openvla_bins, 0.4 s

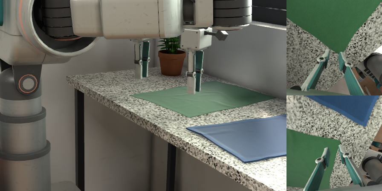R 153 -27 1440, -2 96 26, -49 22 -85, 28. L -6 -79 1662, -3 96 27, -49 22 -85, 28. Camera 443, 3 -96 -26

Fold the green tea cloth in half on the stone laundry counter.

112 141 143 125 184 144 49 128 144 106 126 186 143 49
